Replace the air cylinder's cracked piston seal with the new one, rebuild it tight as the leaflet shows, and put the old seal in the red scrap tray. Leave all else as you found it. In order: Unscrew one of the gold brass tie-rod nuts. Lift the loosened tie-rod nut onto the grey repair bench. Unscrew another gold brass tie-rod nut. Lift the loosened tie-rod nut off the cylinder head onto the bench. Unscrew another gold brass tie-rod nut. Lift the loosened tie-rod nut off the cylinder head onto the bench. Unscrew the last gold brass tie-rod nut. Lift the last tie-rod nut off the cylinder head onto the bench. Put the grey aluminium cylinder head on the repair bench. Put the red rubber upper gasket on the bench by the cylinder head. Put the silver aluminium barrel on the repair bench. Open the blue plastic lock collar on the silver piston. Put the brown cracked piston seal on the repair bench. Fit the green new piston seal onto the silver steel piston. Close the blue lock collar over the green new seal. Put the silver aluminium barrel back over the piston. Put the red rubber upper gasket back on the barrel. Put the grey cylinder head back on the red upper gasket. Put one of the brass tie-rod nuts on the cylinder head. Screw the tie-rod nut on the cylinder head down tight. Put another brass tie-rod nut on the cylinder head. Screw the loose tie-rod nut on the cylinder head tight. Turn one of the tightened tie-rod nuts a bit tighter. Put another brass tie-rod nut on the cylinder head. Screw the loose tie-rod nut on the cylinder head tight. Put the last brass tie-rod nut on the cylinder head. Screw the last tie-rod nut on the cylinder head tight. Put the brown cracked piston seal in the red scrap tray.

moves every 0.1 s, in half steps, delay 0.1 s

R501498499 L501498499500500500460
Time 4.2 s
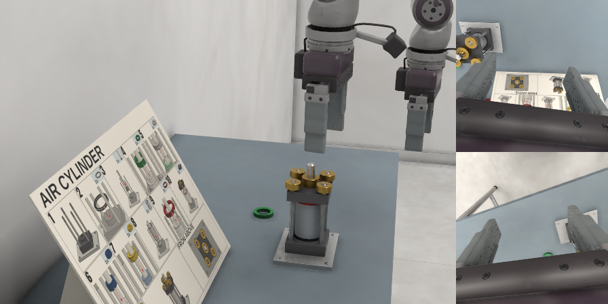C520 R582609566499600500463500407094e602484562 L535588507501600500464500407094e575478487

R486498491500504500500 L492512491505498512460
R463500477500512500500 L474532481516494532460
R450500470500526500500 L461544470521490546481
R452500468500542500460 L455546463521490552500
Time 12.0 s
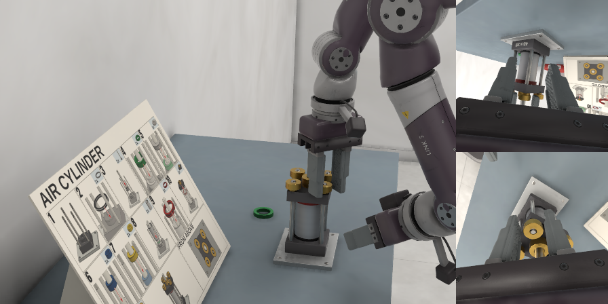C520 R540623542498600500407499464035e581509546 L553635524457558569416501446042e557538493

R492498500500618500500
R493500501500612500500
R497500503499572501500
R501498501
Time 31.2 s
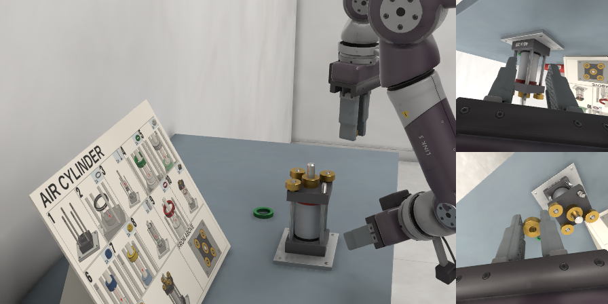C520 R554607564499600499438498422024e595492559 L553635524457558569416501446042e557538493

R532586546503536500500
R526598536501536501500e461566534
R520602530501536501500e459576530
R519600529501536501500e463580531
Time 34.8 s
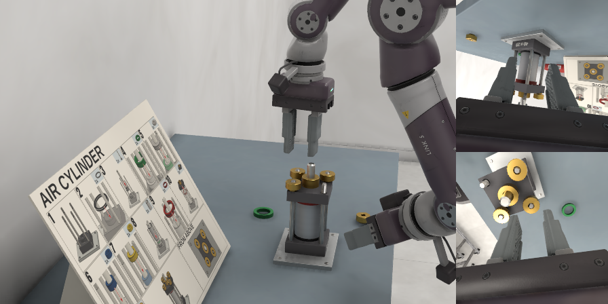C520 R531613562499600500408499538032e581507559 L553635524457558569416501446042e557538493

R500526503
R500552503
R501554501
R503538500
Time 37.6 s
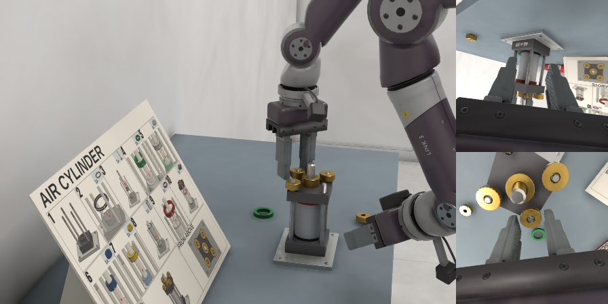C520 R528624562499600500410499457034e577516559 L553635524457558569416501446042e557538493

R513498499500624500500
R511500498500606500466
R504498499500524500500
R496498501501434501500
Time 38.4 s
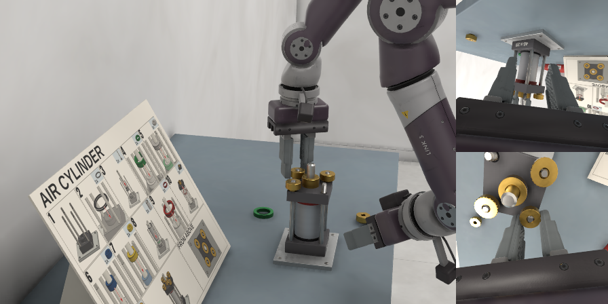C520 R529624562499600500403499477025e577516559 L553635524457558569416501446042e557538493

R495496494500376503500
R497496491501376501500
R499496490500378500500
R502496493500392500510
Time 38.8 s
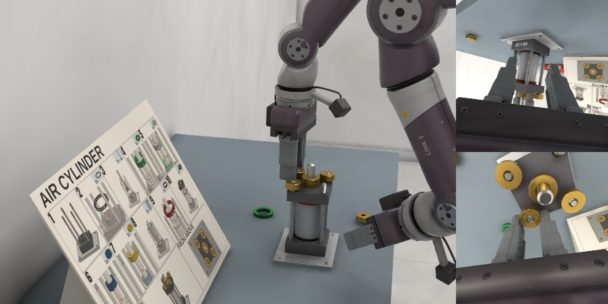C520 R527624561499600500457500410025e577517558 L553635524457558569416501446042e557538493

R503496500500474500500
R504498507500562500500
R505500509500610500500
R507500507499620501500
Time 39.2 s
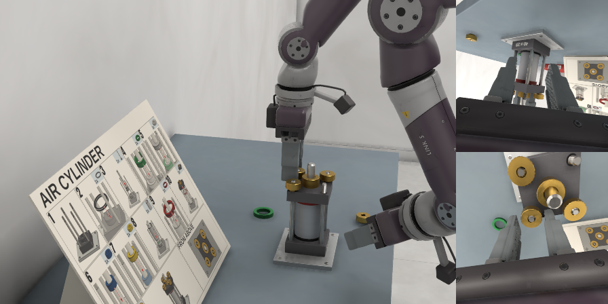C520 R527623560499600500478500403035e577517558 L553635524457558569416501446042e557538493

R510498507499622501500
R510498507499620499500
R513498505499620499500
R513498502500620500500
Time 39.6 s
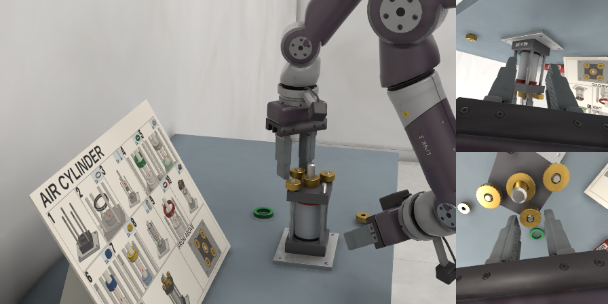C520 R528624562499600500407499463035e577516559 L553635524457558569416501446042e557538493

R513498499500620500500
R511498498500614500500
R507498499500572500500
R504498499500528500500
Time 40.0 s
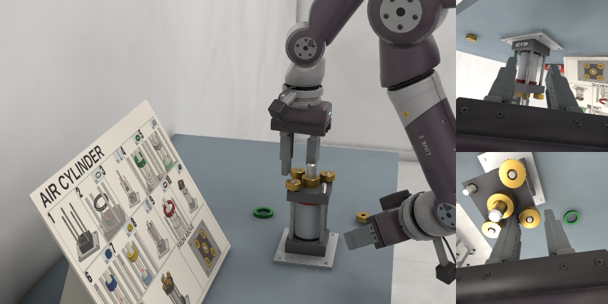C520 R530624562499600500409499542035e578515559 L553635524457558569416501446042e557538493

hold
hold
R499498501499452501465
R496498501499404501500
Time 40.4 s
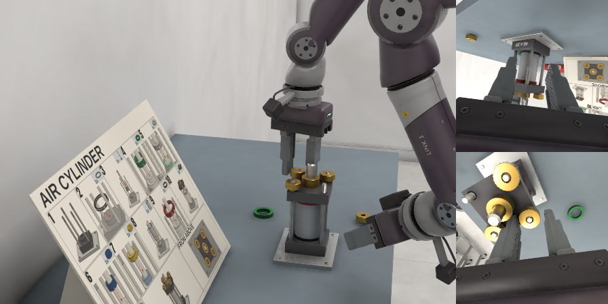C520 R530624562499600500410499544035e578515559 L553635524457558569416501446042e557538493

R493498501500380503500
R492498500501378501500
R494498497501380501500
R495498494500382503500
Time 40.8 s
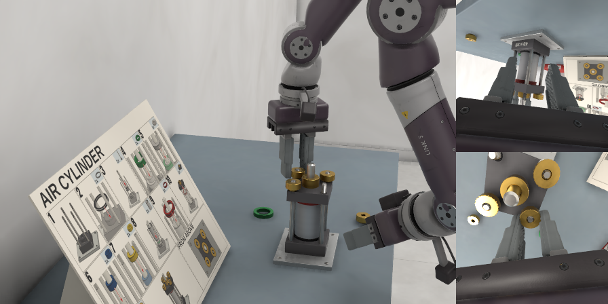C520 R528624562499600500407499463024e578516559 L553635524457558569416501446042e557538493

R496498493500380503500
R499498493500382503500
R500498492500382503500
R502498493501398501510
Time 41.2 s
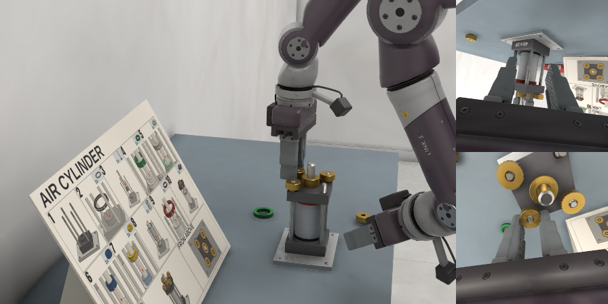C520 R527624560499600500459499409024e577517558 L553635524457558569416501446042e557538493

R504498499500476500500
R504498507497566500500
R504498510497614500500
R507498510500626500500
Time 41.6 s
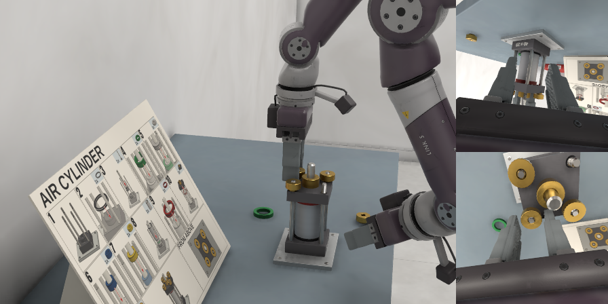C520 R527623560498600499467499406034e577517558 L553635524457558569416501446042e557538493

R510498507500624500500
R511498506499624499500
R511498503499624499500
R513498502500624500500
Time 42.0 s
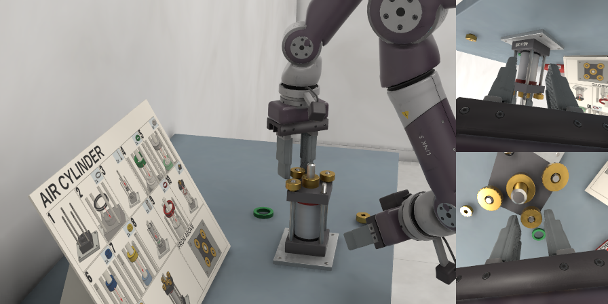C520 R529624562499600499405499468034e578516559 L553635524457558569416501446042e557538493

R513498499500622500500
R511498498500608500466
R504498499500524500500
R497498500500434500500
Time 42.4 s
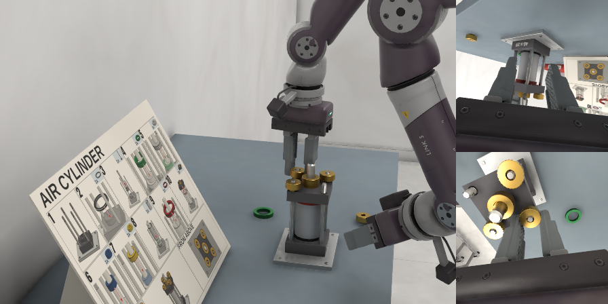C520 R531623562498600500410499543025e578515559 L553635524457558569416501446042e557538493

R493498501500386500500
R492498500501376501500
R493498495501376501500
R495498494501374501500
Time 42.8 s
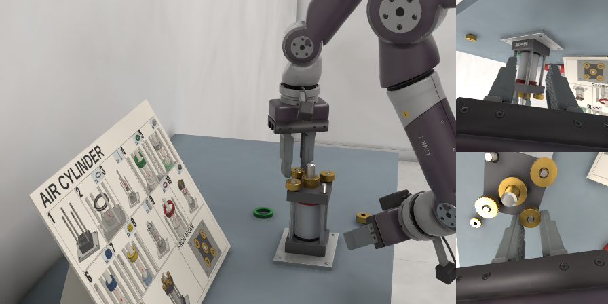C520 R529623562499600500406499467025e578516559 L553635524457558569416501446042e557538493

R496498493501374501500
R497498491501376501500
R500498492500378500500
R503498492500392500510
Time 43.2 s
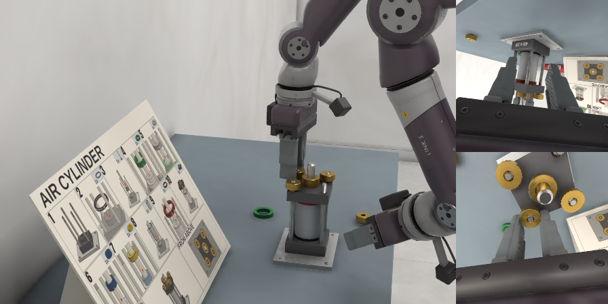C520 R527623560498600500467499406025e577517558 L553635524457558569416501446042e557538493

R504498499500476500500
R504498507500566500500
R504498510500614500500
R507498510499622499500
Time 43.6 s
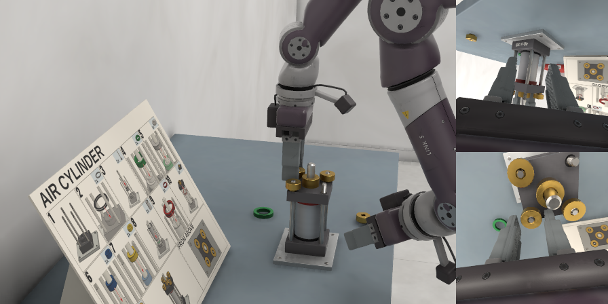C520 R527623560499600500466499406035e577517558 L553635524457558569416501446042e557538493

R510498507497624500500
R511498506500624500500
R511498503500624500500
R513498502499622499500
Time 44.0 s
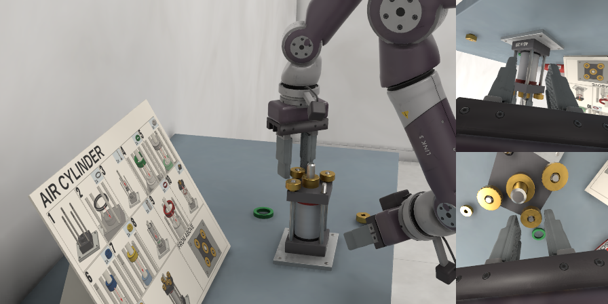C520 R529623562499600500406499467035e578516559 L553635524457558569416501446042e557538493

R513498499497626500500
R511498498500606500465
R504498499500524500500
R496498501501434501500
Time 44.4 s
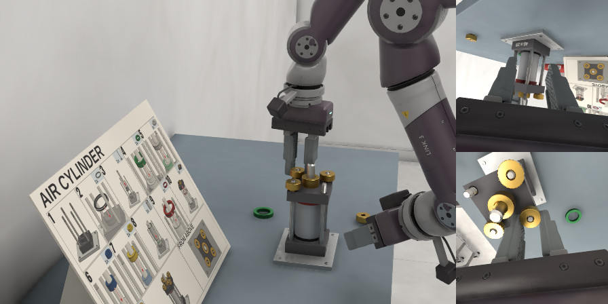C520 R531623562498600500410499543024e579515559 L553635524457558569416501446042e557538493

R493498501501386501500
R492498500501374501500
R493498495501376501500
R495498494501376501500
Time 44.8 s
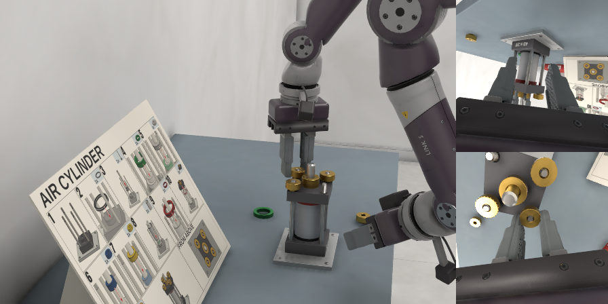C520 R529623562499600499403499477024e578516559 L553635524457558569416501446042e557538493

R496498493501376501500
R497498491500376503500
R502498490500378503500
R503498492501392501510
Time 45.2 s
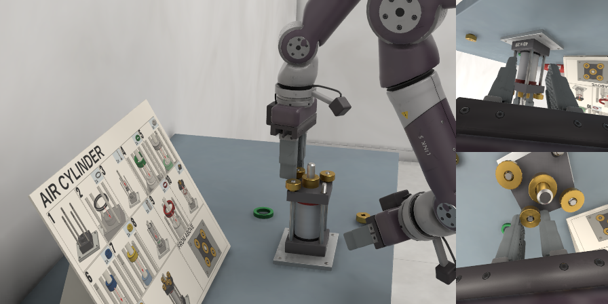C520 R527623561499600500456499410024e577517558 L553635524457558569416501446042e557538493

R504498499500474500500
R507498507499562499500
R507498510499610499500
R507500510499620499500
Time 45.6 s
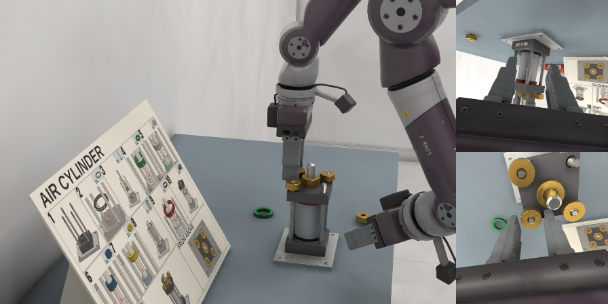C520 R527623560499600500468499405034e578517558 L553635524457558569416501446042e557538493

R507500507500620500500
R508498506500622500500
R511498503500622500500
R513498502499618501500
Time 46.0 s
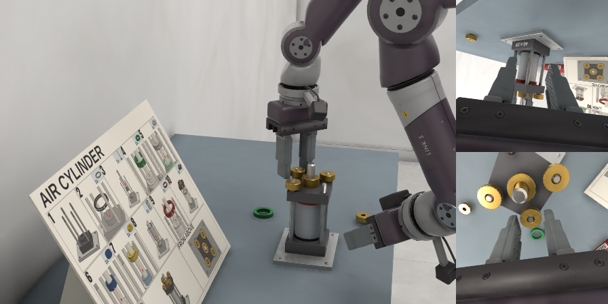C520 R529623562499600500407499464034e578516559 L553635524457558569416501446042e557538493

R513498499499618501500
R513498499499612499500
R507498499499572499500
R503498500500530500500
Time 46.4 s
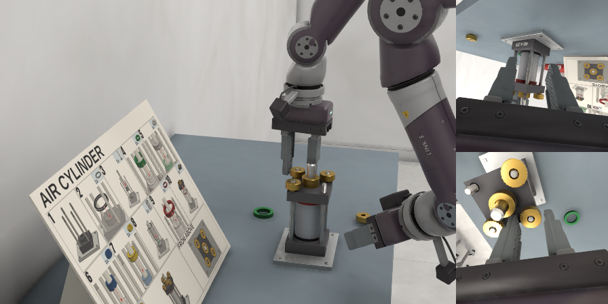C520 R531623562499600499409499542034e579515559 L553635524457558569416501446042e557538493

hold
hold
hold
hold
R500498500500450500466
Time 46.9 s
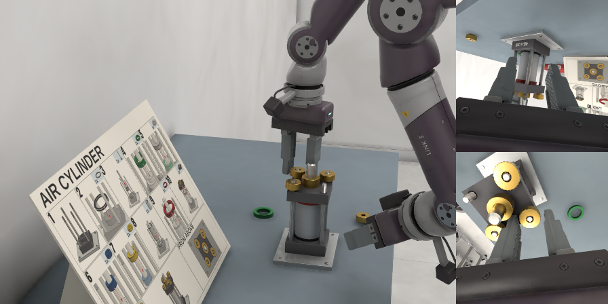C520 R531623562498600500412499547034e579515559 L553635524457558569416501446042e557538493

R496496501500402500500
R494496500501382501500
R493496498501380501500
R496496496501380501500
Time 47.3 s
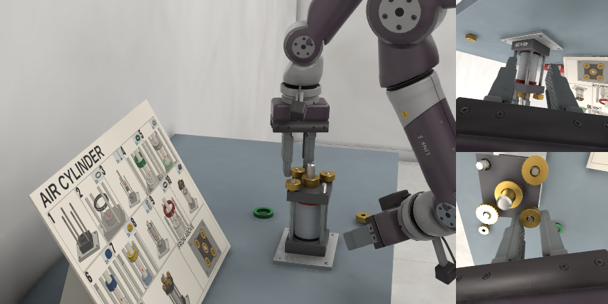C520 R529623562499600500401499484025e578515559 L553635524457558569416501446042e557538493

R496496493501380501500
R497496491500378500500
R500496492500380500500
R502496490500380500500
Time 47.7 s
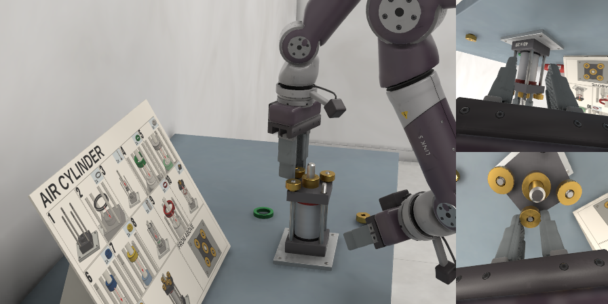C520 R527623561498600500449499414025e578516558 L553635524457558569416501446042e557538493

R503496492500396500510
R507496499500478500500
R505498506500566500500
R504500510500614500500
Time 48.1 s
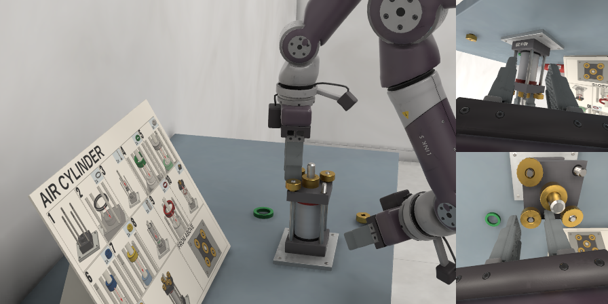C520 R527623560498600500495499400035e578516557 L553635524457558569416501446042e557538493

R507500510499622499500
R510498507499624499500
R511498506499624499500
R511498503500624500500
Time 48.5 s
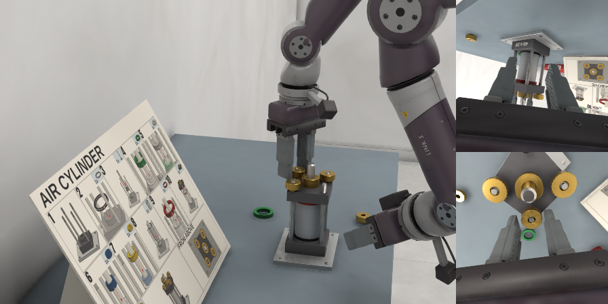C520 R528623562499600500416499447035e578516559 L553635524457558569416501446042e557538493

R513498502500626500500
R513498499500626500500
R510498499500606500465
R503498500500522500500
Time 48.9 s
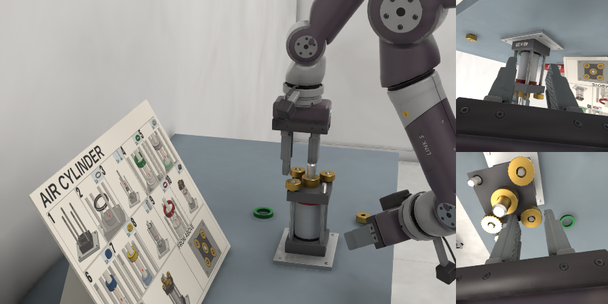C520 R530623562499600500403499523035e579515559 L553635524457558569416501446042e557538493

R499498501500434500500
R494498500500386500500
R493498498500376500500
R494498497501376501500
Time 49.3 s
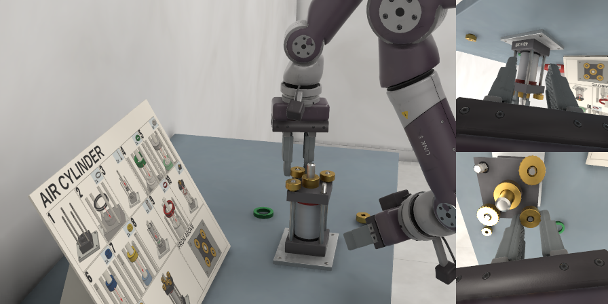C520 R529623562499600500400499500025e578515559 L553635524457558569416501446042e557538493

R495498494501376501500
R496498493500376500500
R500498492500376500500
R502498490500376500500
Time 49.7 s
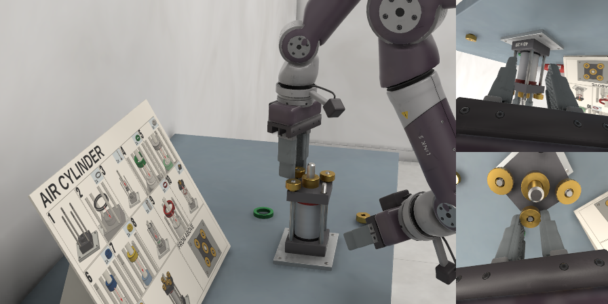C520 R527623561499600500438499422025e578516558 L553635524457558569416501446042e557538493

R503498492500394500510
R506498497500474500500
R505498506500564500500
R505498512500614500500
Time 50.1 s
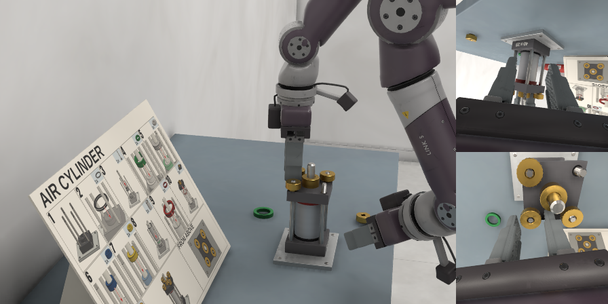C520 R527623560499600500488500401035e578517557 L553635524457558569416501446042e557538493

R505498512500624500500
R508498509499626501500
R510498505499624501500
R511498503499622499500
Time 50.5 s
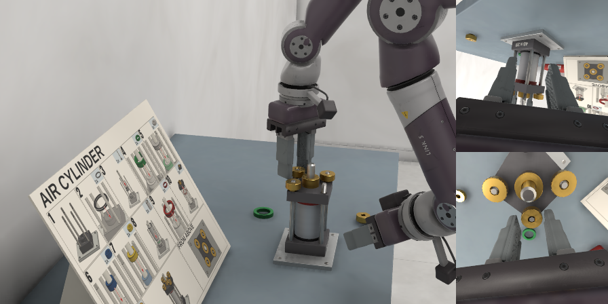C520 R528623562499600500421499438035e578516559 L553635524457558569416501446042e557538493

R513498502499624499500
R513498499500622500500
R511498498500608500465
R504498499500524500500
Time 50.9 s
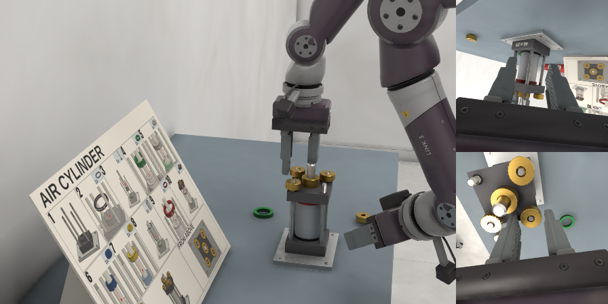C520 R530623562499600500403499522035e579515559 L553635524457558569416501446042e557538493

R499498501500436500500
R494498500500386500500
R493498498501374501500
R494498497501374501500
